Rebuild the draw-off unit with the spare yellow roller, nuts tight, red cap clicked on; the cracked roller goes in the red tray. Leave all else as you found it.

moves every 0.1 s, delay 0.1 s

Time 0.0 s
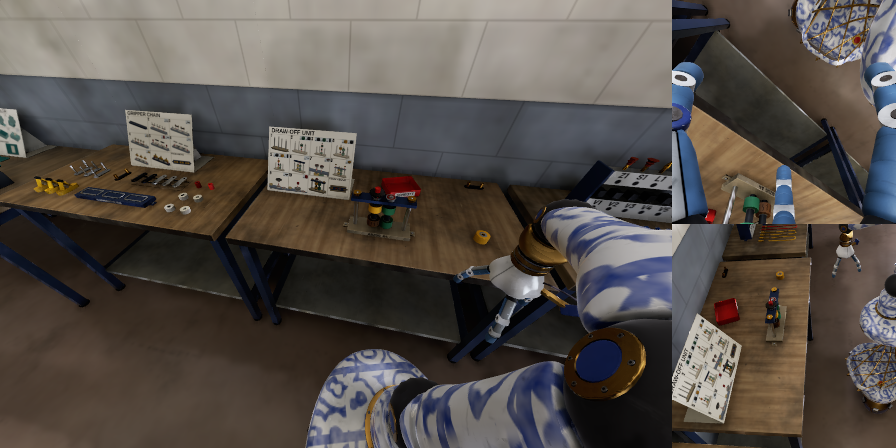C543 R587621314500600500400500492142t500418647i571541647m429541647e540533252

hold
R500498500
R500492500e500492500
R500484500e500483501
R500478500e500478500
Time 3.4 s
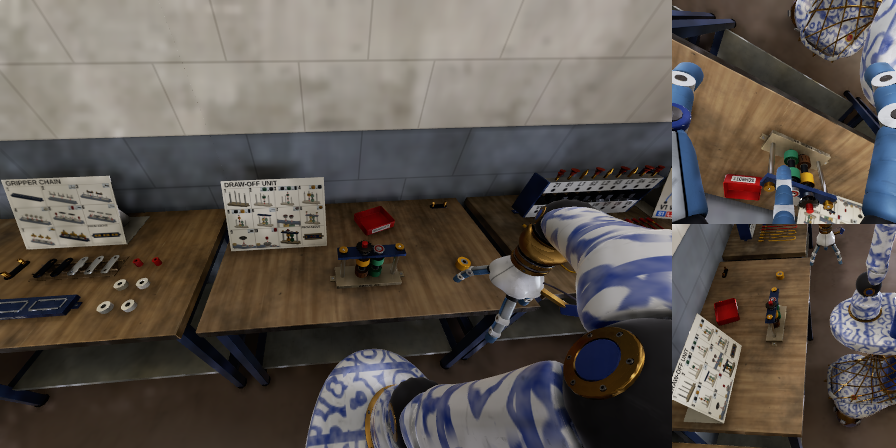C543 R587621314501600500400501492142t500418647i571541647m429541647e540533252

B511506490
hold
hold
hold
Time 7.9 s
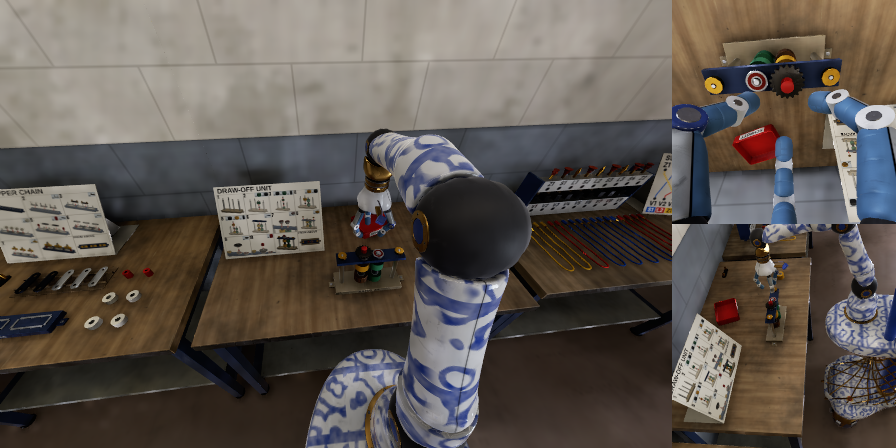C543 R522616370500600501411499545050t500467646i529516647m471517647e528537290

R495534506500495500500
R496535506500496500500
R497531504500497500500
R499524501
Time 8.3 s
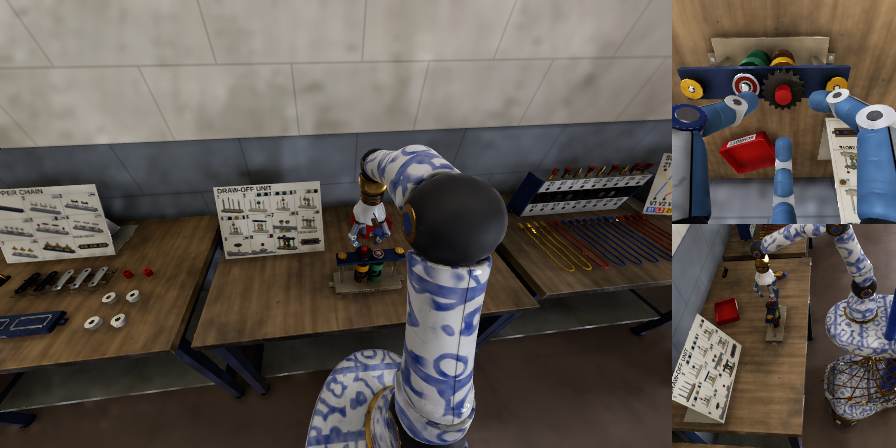C543 R520630372500600500408500540051t500466646i529517647m471517647e527539296

R500517500
R500512500
R500509500
R500505500
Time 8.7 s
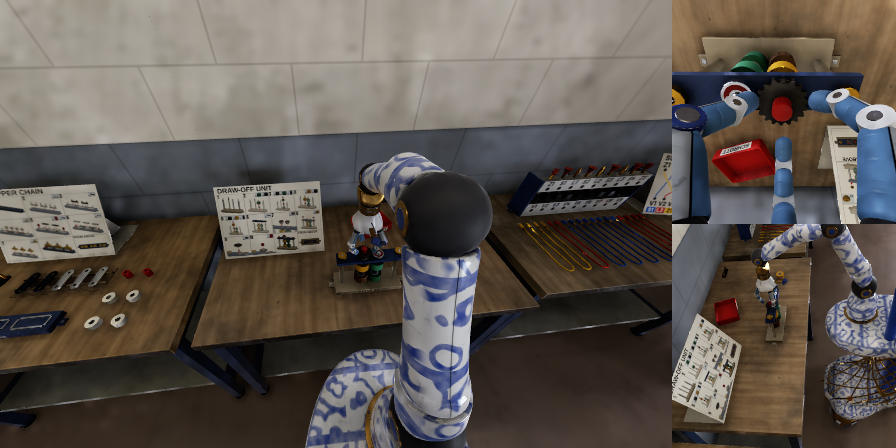C543 R520637372500600500408500539051t500466646i529517647m471517647e527540298

hold
hold
hold
Rt500505500i495498500m505497500
hold
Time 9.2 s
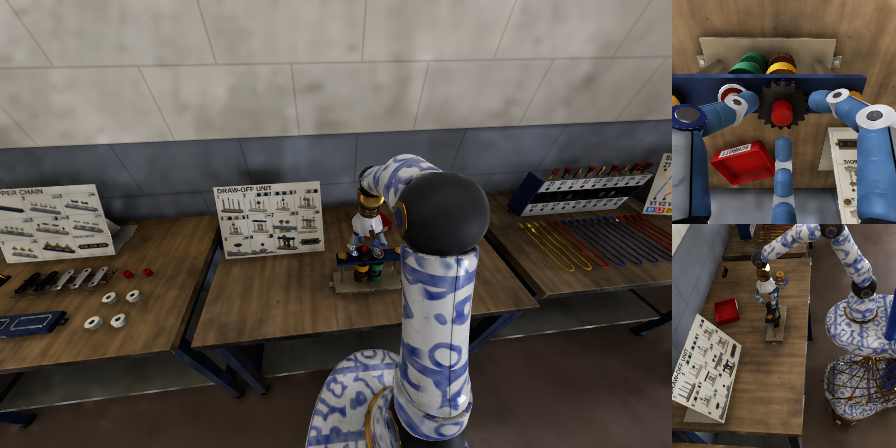C543 R520638372500600500408500539051t500466646i529517647m471517647e527540299

Ri495497500
Rt500504500i495497500m505497500
Rt500504500i495497500m505497500
Rt500504500i495497500m505497500
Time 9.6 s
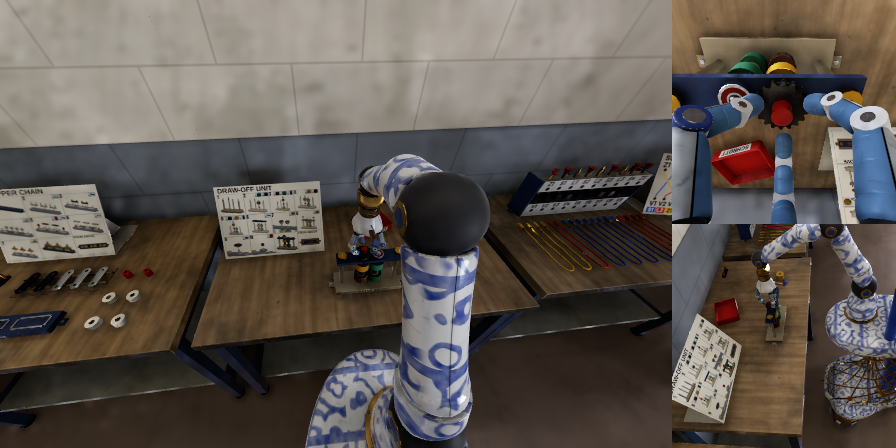C543 R520638372500600500408500539039t500472646i523513647m477513647e527540299

Rt500504501i495497500m505497500
Rt500504501i495497500m505497500
Rt500505500i495497500m505497500
Rt500506500i495497500m505497500
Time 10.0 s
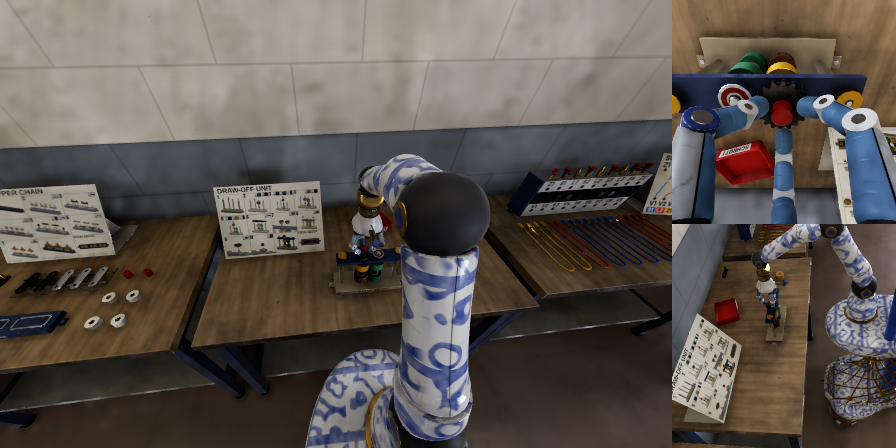C543 R520638372500600500408500539026t500477647i518510647m482510647e527540299

Rt500506500i495497500m505497500
Rt500506500i495497500m505497500
Rt500501499i495497499m506497499
Rt500504498i496498498m505498498
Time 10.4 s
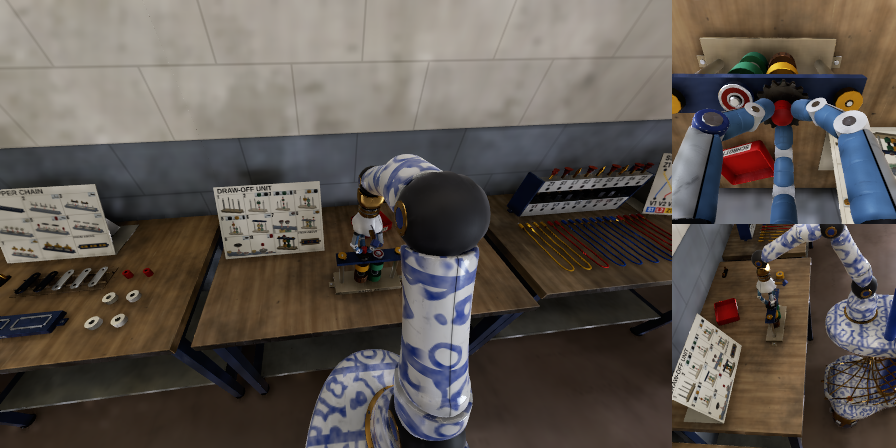C543 R520638372500600500408500539017t500482648i513508648m487508648e527540299

Rt500508496i491495495m509495495
Rt500512495i487493492m513493492
Rm513492492
hold
Ri488493493
Rt500511495
hold
Rt500506498i494496497m506496497
Rt500500501i499500500m501500500
Rt500499500i501500500m499500500
Rt500498500i501501500m499501500
Rt500498499i502501499m498501499
Rt500497499i502501499m498501499
Rt500495499i506503499m494503499
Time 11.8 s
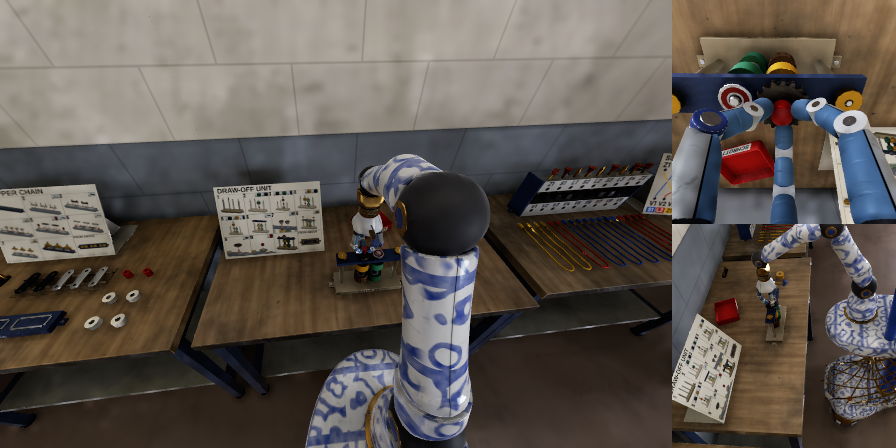C543 R520638372500600500408500539020t500480647i514508647m486508647e527540299

Rt500497500i505503500m495503500
Rt500499500
Rt500501500
hold
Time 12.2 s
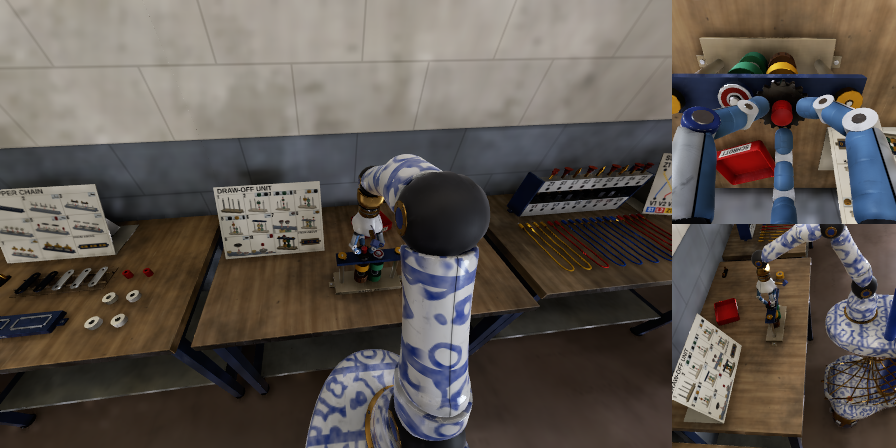C543 R520638372500600500408500539029t500477647i519511646m481511647e527540299

hold
R501500499
hold
hold
R501499500
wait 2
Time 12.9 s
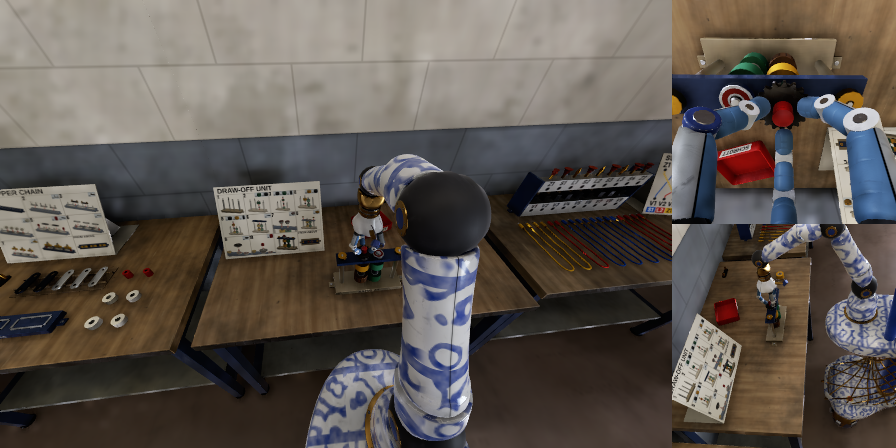C543 R521638372500600500408500539029t500477647i519511646m481511647e527540298

hold
R500501500
R500502500
R500503500
R500503500
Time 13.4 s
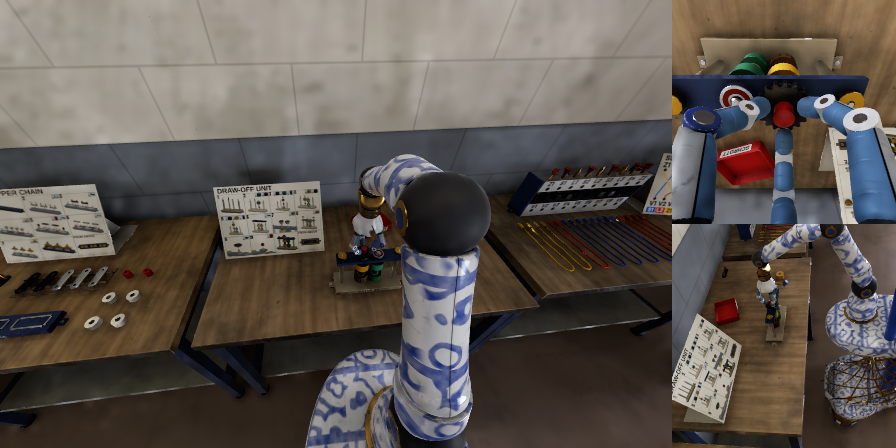C543 R521639372500600500408500539029t500477647i519511646m481511647e527540299

R500503500
R500502500
R500502500
R500503499
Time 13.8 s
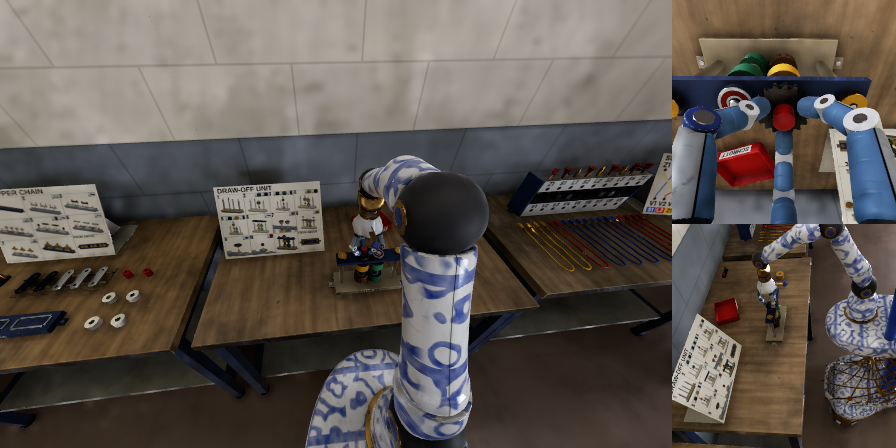C543 R521640372500600500408500539029t500477647i519511646m481511647e527540299

R500503499
R500500500
hold
hold
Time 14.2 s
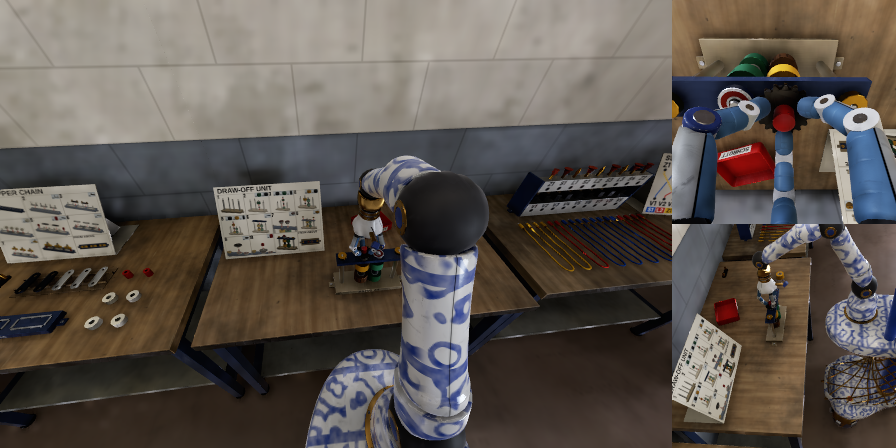C543 R521640372500600500408500539029t500477646i519511646m480511647e527540299

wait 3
R500498500t500504500i497498500m503498500
R500496500t500505500i496498500m504497500
Rt500505500m504497500
Rt500501500i499500500m501499500
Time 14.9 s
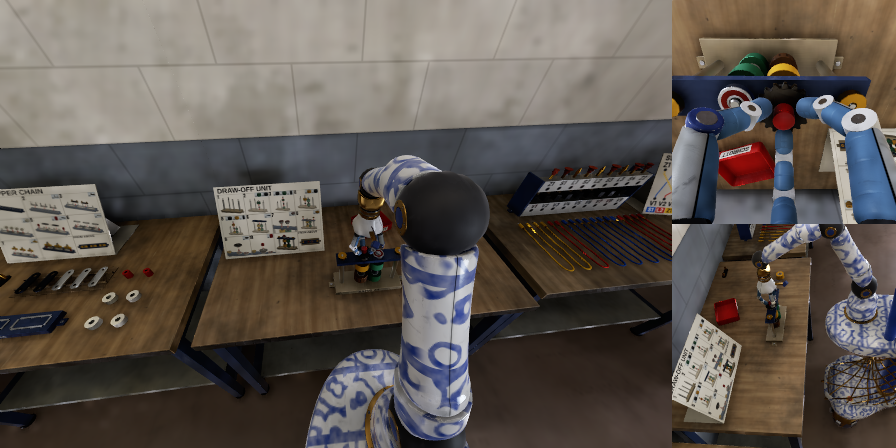C543 R521639372500600500408500539023t500481647i517510647m483510647e527540299

Rt500509496i489493494m512493494
Rt500517491i478487487m522488486
Rt500523487i473484481m528484480
Rm525486482
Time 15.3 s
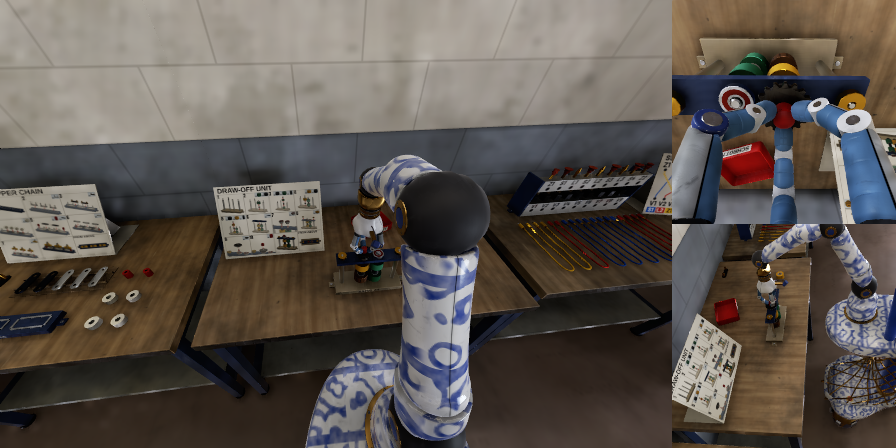C543 R521639372500600500408500539014t500485645i513508645m487507645e527540299

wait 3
R500498500
hold
hold
R500497500
R500495500
R500493499
R500492499
R500494500
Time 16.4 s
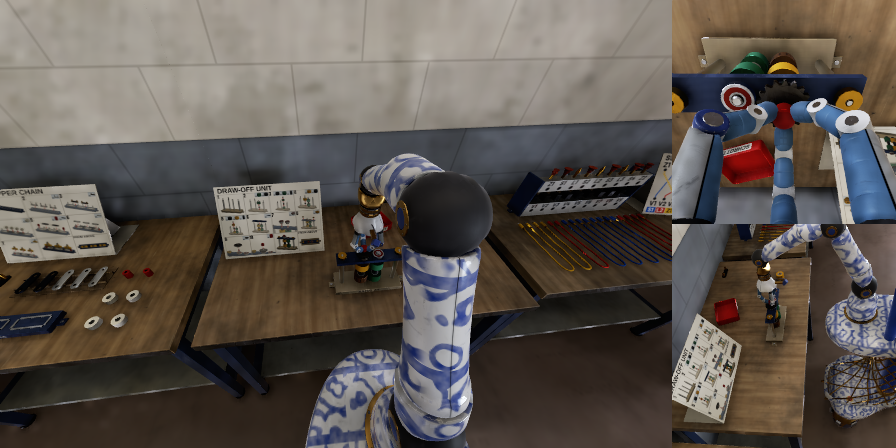C543 R521637372499600500408499539014t500485645i513508645m487507645e527540298

R500494500
R500493500
R500492500
hold
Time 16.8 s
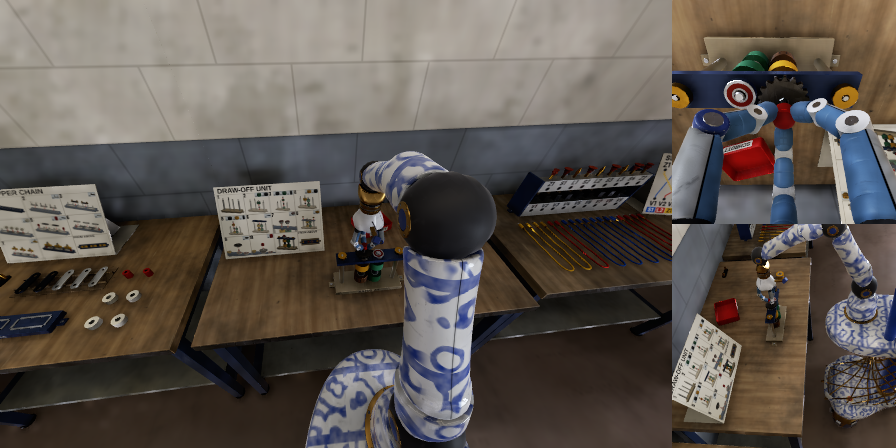C543 R521634372500600500408499539014t500485645i513508645m487507645e527539297

hold
hold
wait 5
R497494503500501500500t500516491i481488487m519489487
R493489508500503500500t500513494i485490491m516491491
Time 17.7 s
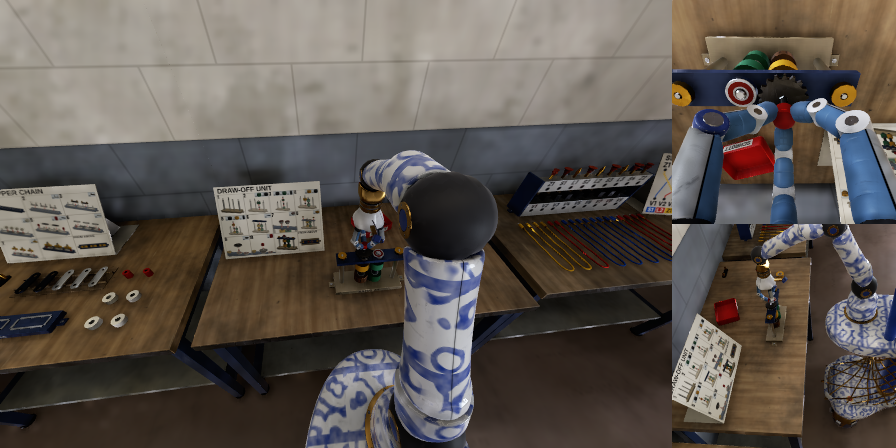C543 R521633372500600500408500539014t500485645i513508645m487507645e527539297

R485491517500507500500t500510495i488491493m513492493
R477498526500511500500t500509496i490493494m511494494
R471507534500515500500t500508496i491494495m509495495
R468515537500518500500t500507497i492495496m508495496
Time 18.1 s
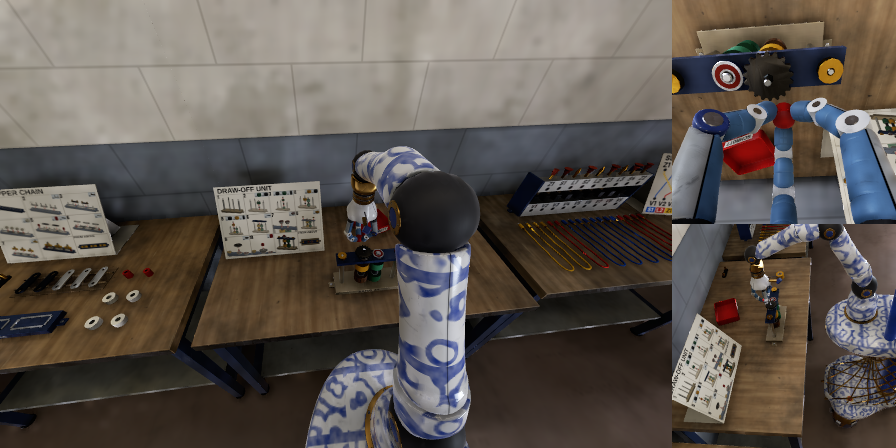C543 R513631380500600500413500550015t500484646i513508645m487507645e523544306

R470525534501519500500i492495496m507496496
R473534531501518500500i493495497m506496497
R477538526501516500500t500506497
R481539523501515501500i494496497
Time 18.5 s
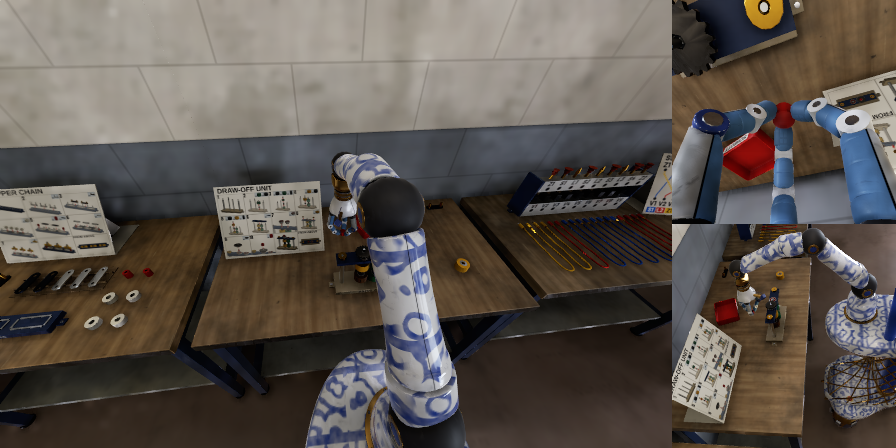C543 R501642394501600499429501571015t500484646i514508646m487507645e515557320

R487537515501510501500m506496497
R493535508501506501500
R497533504
R500533501
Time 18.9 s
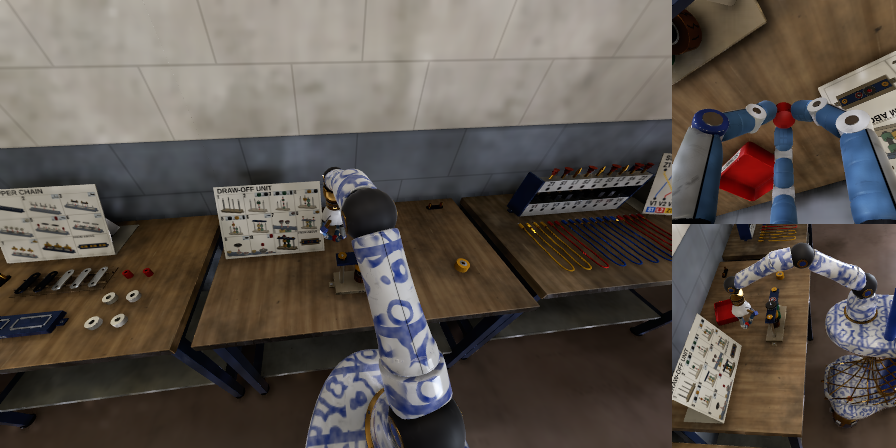C543 R496658400500600500439500580016t500484646i514508646m487507646e512565327

R501533500501500500500t500505498m505497498
R500534500
R500533500
R501533500
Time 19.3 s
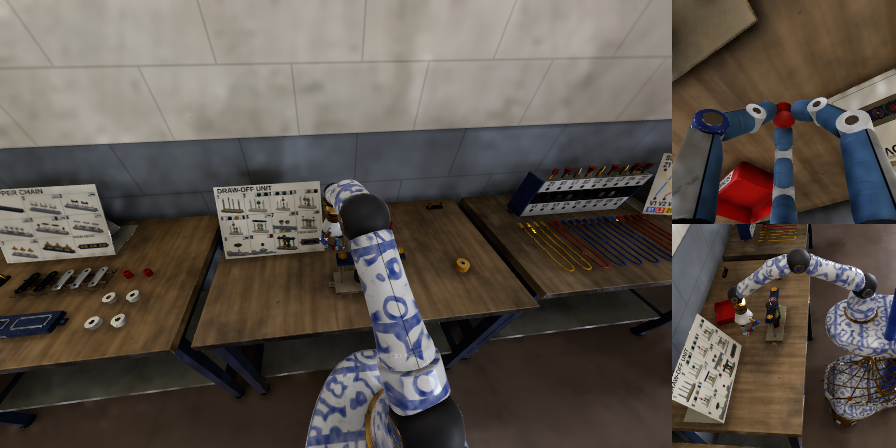C543 R496672400500600500439500580016t500484646i514508646m486507646e511571330

R501528500
R500523500
R500516500
R500510500
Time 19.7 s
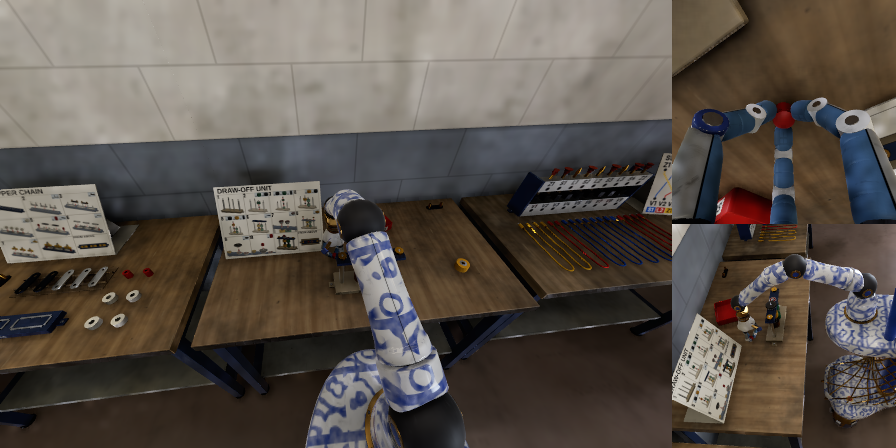C543 R496684400500600500439500580016t500484646i514508646m486507646e510576333

R500505500
hold
hold
Rt500504498i496497498m504497498
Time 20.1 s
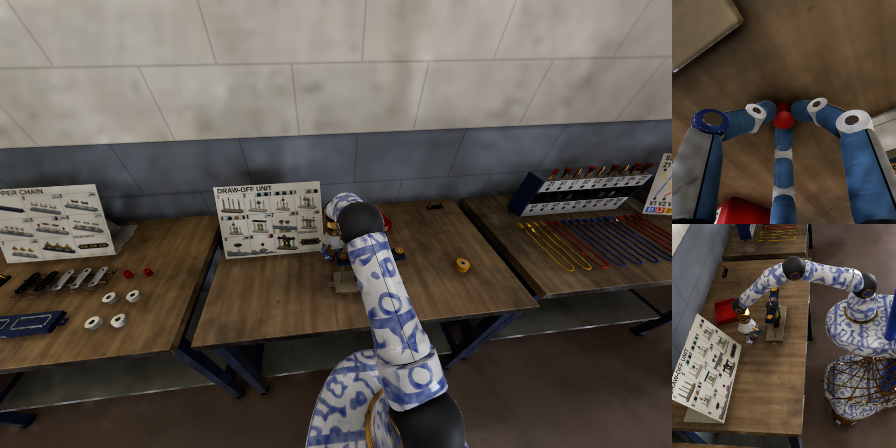C543 R496685400500600500439499580016t500484646i514508646m486507646e510577334

R500501500t500501499i498499499m501499499
R500502500t500499500i501500500m499500500
Rt500499500i501501500m499501500
Rt500498500i502501500m498501500
R500500500t500497500i502501500m498502500
R500498500t500494500i505503500m494504500
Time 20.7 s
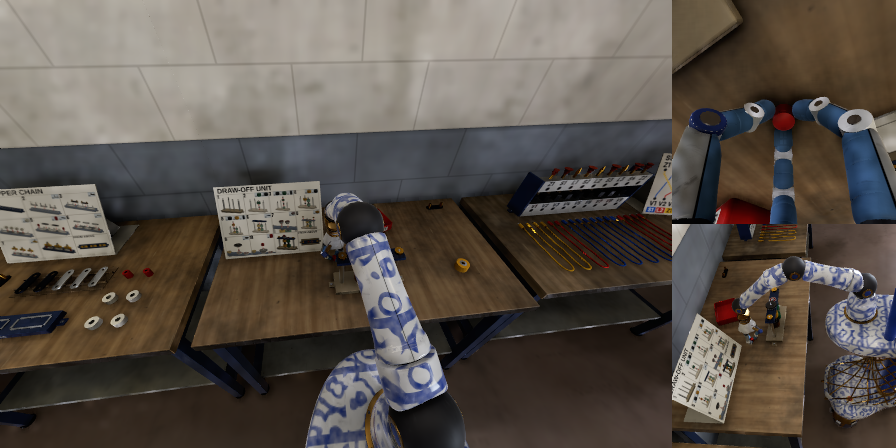C543 R496686400500600500439500580020t500481646i516509646m484508646e510577334

R500495500t500489501i510506501m490506501
R500489499t500484501i515508501m486509501
R500481499t500482501i517510501m484510501
R500471500t500485500i514508500m486509500
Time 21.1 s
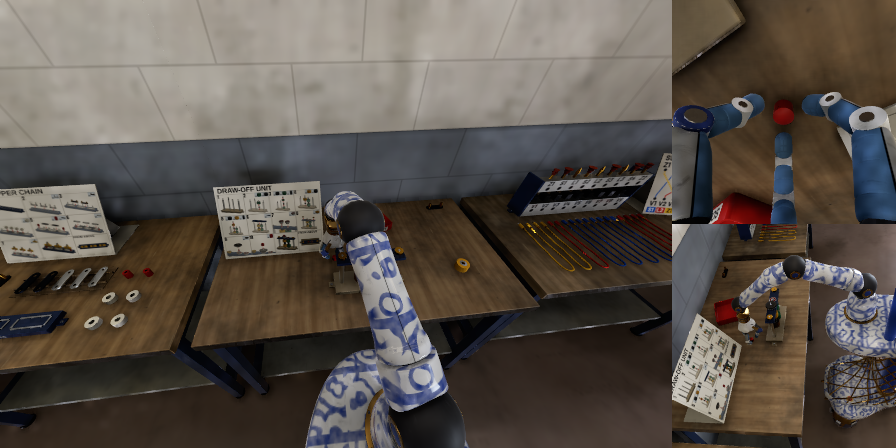C543 R496681400500600501439499580051t500466647i529516647m471516647e510574332

R500463500
R500458500i505503500e500482487
R500457500
R501457499t500499500m499500500
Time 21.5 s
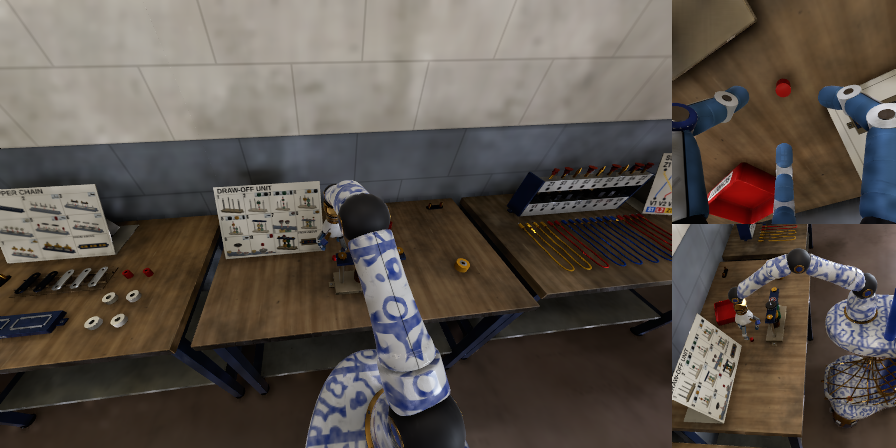C543 R496664400500600501439499580071t500457647i538522647m462522647e511567327

R503458497
R508458491500503500500
R514460485500506500500
R519462478499508500500
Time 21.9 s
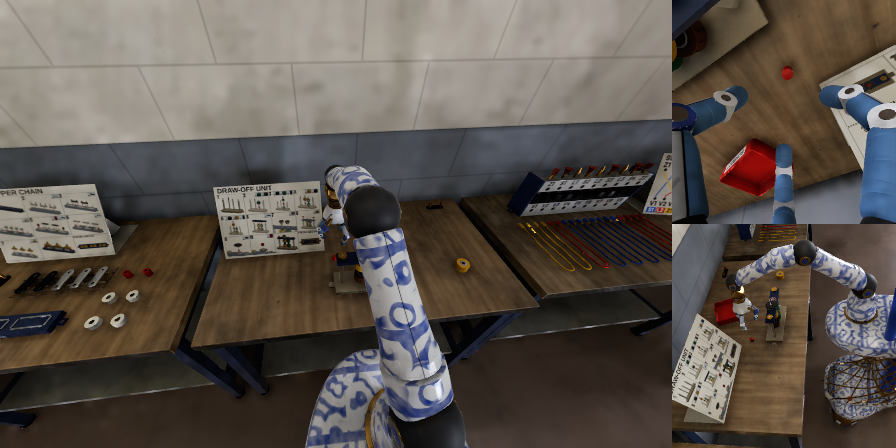C543 R499647396500600501443499582072t500456647i538522647m462522647e514557320

R523464473499509500500
R526468470499510500500
R528472468499510499500
R530481466499510499500
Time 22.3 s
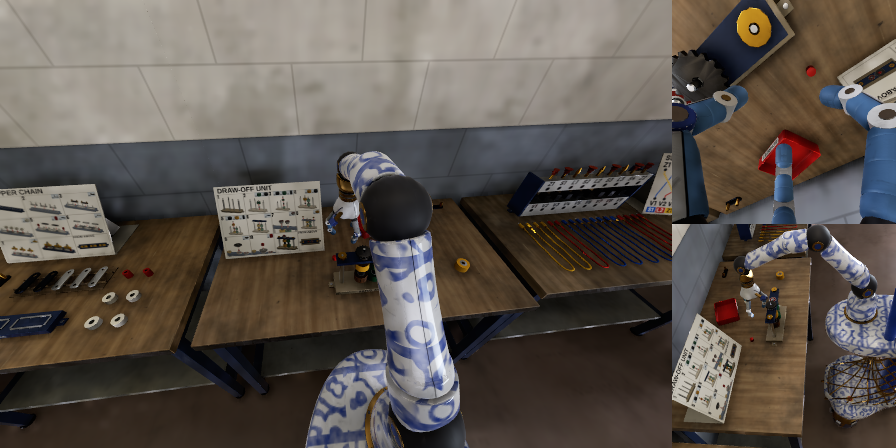C543 R510633384500600501455499589072t500456647i538522647m462522647e519545306

R529492467499509500500
R525504472499508500500
R519514480499506500500
R510522489
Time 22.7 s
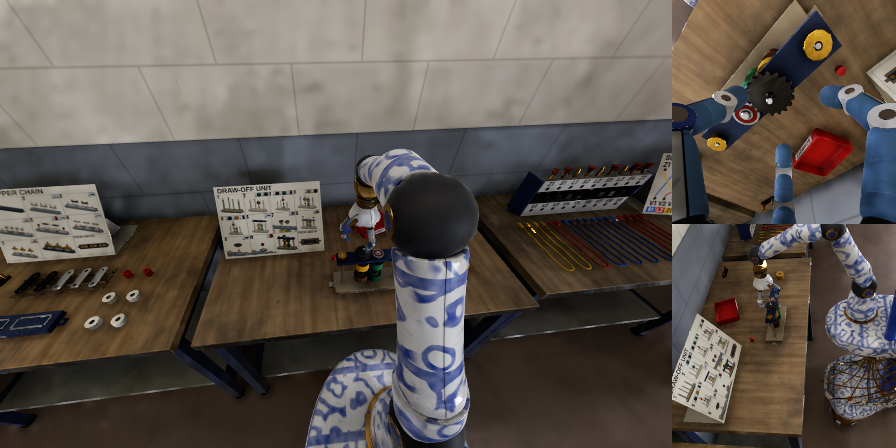C543 R520633373499600501465499594072t500456647i538522647m462522647e524540297

R504524496499501499500
R501520499
R500514500
R500506500
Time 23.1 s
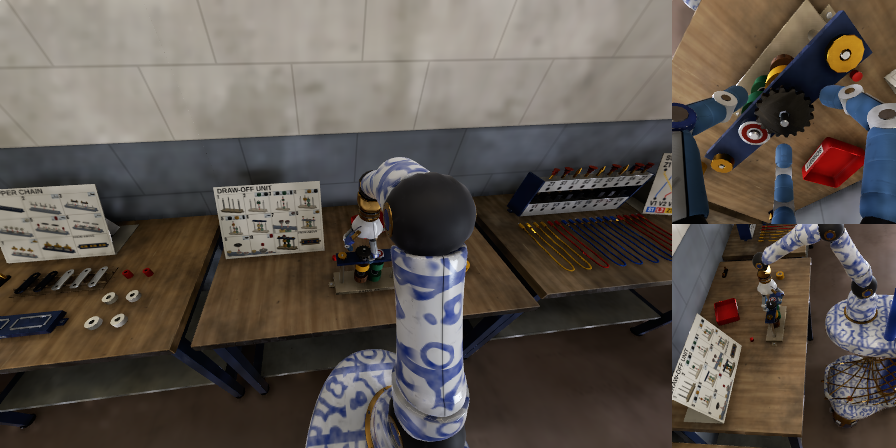C543 R521642372500600500466500594072t500456647i538522647m462522647e524541299

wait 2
R500500500t500503500i497499500m503499500
Rt500505500i495498500m504498500
Rt500505500i495497500m504498500
Rt500505500i495497500m504497500
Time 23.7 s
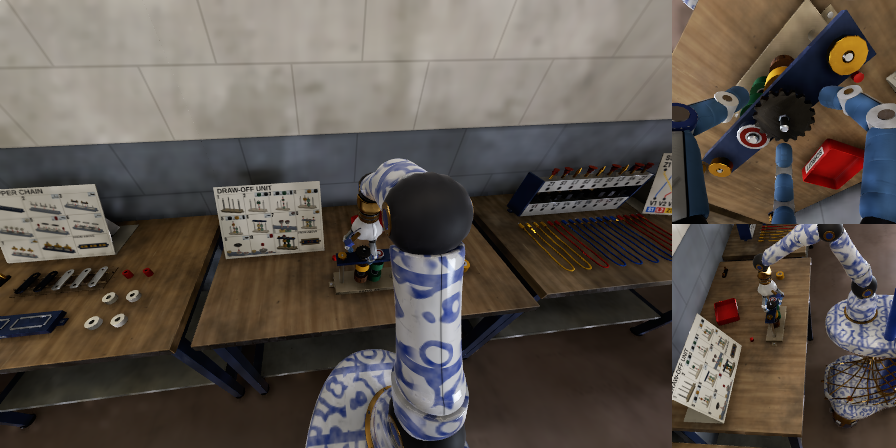C543 R521642372500600500466500594066t500459647i535521647m464521647e523541300

Rt500505500i495497500m504497500
Rt500505500i495497500m505497500
Rt500505500i495497500m505497500
Rt500505500i495497500m505498500
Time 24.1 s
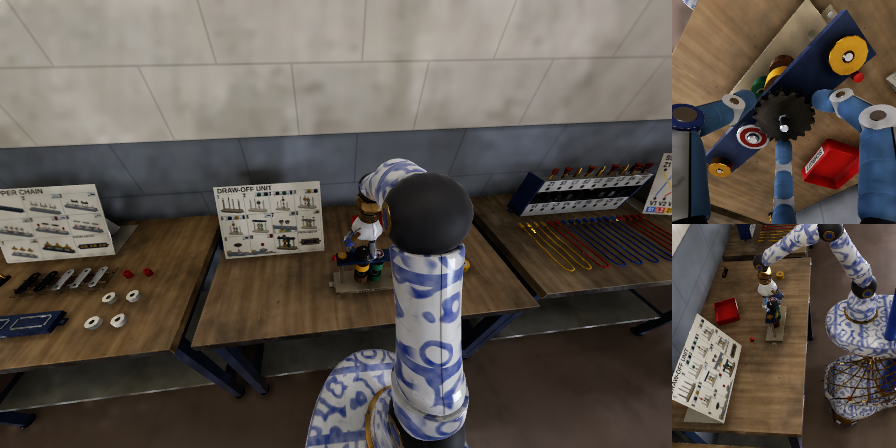C543 R521642372500600500466500594054t500465647i530518647m469518647e523541300

Rt500501500i500499500m502499500
Rt500504498i495497498m505497498
Rt500507498i490494497m509495497
Rt500510497i487492495m512493496
hold
R500498500
R500492500i488493496
R500485500
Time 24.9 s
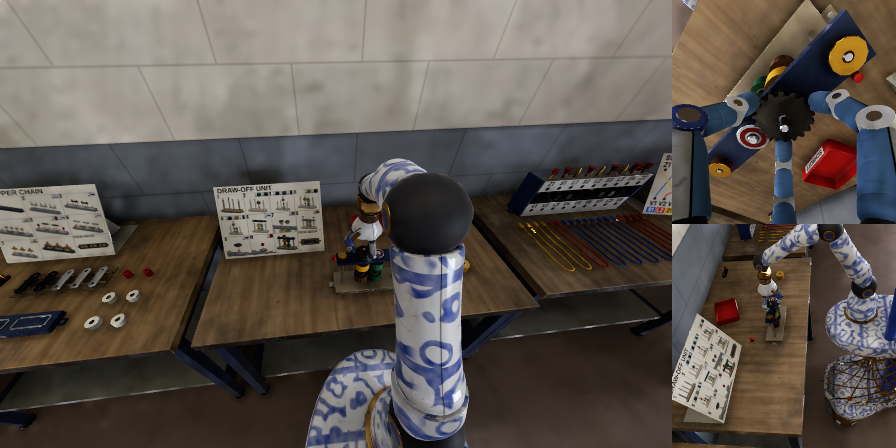C543 R521642372500600500466500594050t500467646i528516647m471516646e524541299

R500481500
R500478499
R497478498
R492480497
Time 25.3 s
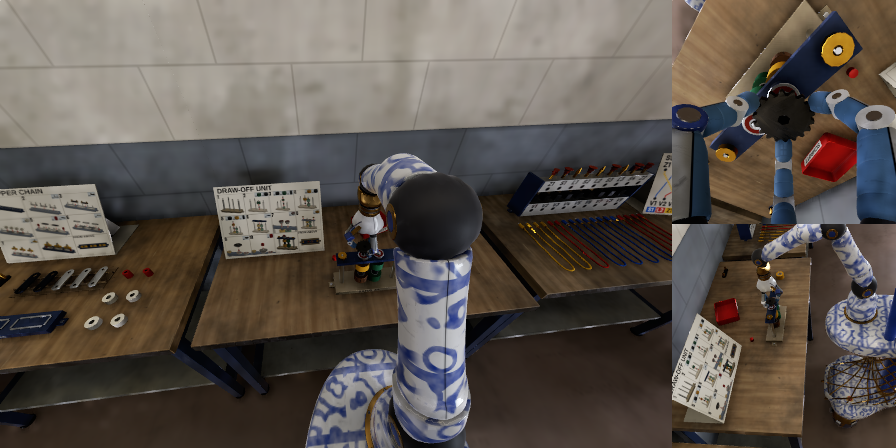C543 R521634371500600501466499594050t500467646i528516647m471516646e524539295

R481487493
R470494489
R461501485
R455506483
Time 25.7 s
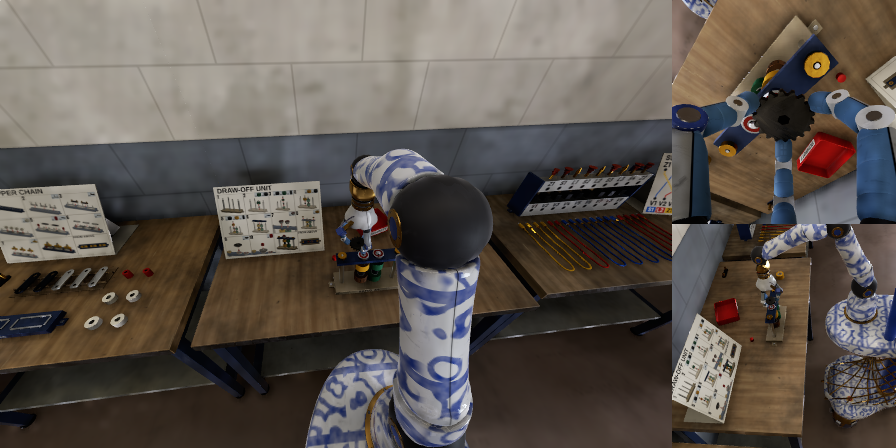C543 R511629368500600501466499594050t500467646i528516647m471516646e522538292

R453512482
R454518483
R458524484
R460529485
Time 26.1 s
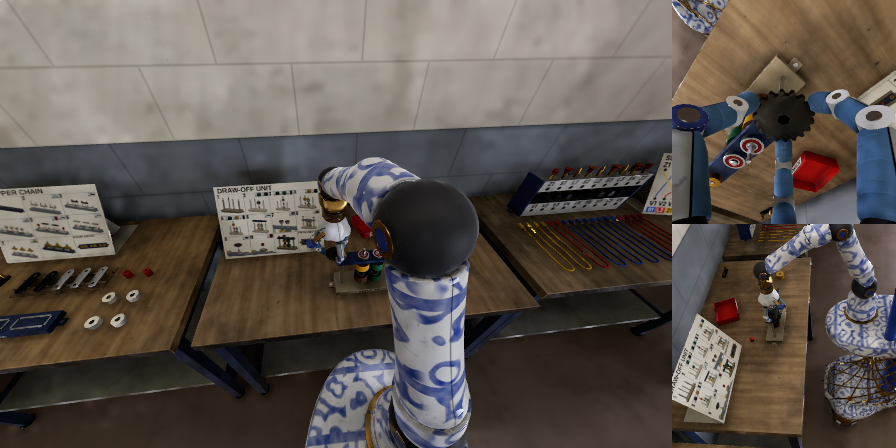C543 R491636361501600501466500594050t500467646i528516647m471516646e517539292

R463533486e479508508
R465536487e476510509
R470537488
R475535490
